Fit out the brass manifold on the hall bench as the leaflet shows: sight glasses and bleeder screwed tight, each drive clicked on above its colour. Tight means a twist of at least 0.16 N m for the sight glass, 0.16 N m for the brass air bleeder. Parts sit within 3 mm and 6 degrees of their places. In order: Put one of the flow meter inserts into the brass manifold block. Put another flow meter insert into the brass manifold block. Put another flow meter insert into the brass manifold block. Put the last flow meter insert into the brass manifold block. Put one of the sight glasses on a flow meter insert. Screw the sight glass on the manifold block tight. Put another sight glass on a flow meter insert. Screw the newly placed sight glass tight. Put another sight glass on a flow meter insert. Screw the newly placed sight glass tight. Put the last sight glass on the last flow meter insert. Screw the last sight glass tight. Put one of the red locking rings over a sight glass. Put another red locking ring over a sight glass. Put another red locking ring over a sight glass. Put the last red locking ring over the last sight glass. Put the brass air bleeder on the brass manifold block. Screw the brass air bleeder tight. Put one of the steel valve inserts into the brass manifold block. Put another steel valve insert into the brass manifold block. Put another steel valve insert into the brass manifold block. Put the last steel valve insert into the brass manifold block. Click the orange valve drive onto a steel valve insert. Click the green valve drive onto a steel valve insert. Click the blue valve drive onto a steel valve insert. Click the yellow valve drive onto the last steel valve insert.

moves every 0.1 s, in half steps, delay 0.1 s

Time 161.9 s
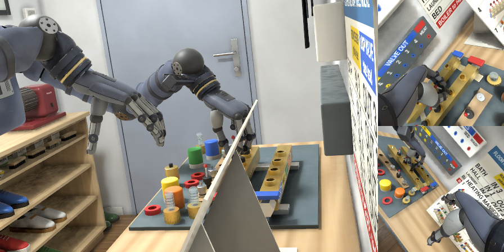C512 R467550448500600500600500509096t515488623i521606624m504606625r487607622l472604602e397517380 L516575503500600500420500560014t515468624i524440625m506439625r490457556l478458551e449553578

L494512499
L498512501
L500512500
L500512500
hold
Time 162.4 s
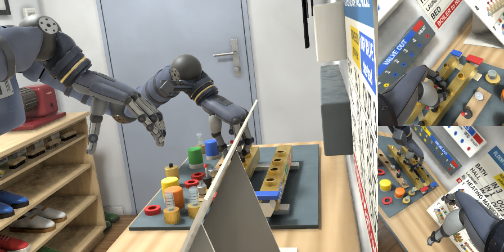C512 R467550448500600500600500509096t515488623i521606624m504606625r487607622l472604602e397517380 L515578503503600498420503560014t515468624i524440625m506439625r490457556l478458551e448555579

hold
hold
L501514502
L501528502
L498532501
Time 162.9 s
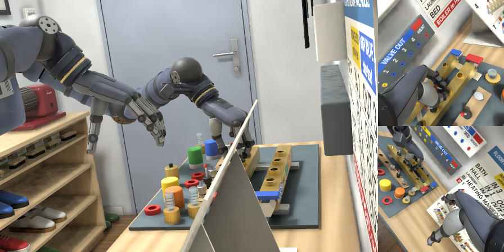C512 R467550448500600500600500509096t515488623i521606624m504606625r487607622l472604602e397517380 L515580503503600498420503560014t515468624i524440625m506439625r490457556l478458551e447556579

L500528500t500493498i500503499m500504498
L498518501500498500500t500498500i500501500m500501500
Lt500501500i500499500m500498501
L498510501501498502500t500502500i500497500m500497501
L500506500t500503500i500496500m500496501
